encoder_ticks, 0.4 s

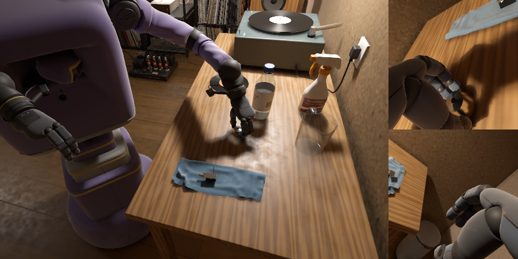R joints 81 28 -86 141 -162 92 -100, 417 -19 171, 30 15 -94, 85 40 34, 41, tips 17 12 106, 26 68 106, 7 68 106. L joints -8 57 13 110 51 -57 12, 452 477 17, 0 -1 -100, -100 -1 0, 38, tips 16 -12 106, 26 -66 107, 7 -66 107. Torso joints 257. Camera 883 89 566, -65 33 -69, 48 87 -4
2967,2368,1068,3651,210,3091,909,41,17,12,106,26,68,106,7,68,106,1960,2693,2195,3300,2625,1396,2186,38,16,-12,106,26,-66,107,7,-66,107,257

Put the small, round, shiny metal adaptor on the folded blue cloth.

2967,2367,1067,3651,210,3092,909,41,17,12,106,26,69,106,7,68,106,1956,2689,2194,3309,2617,1394,2193,38,17,-13,106,26,-66,107,7,-67,107,257
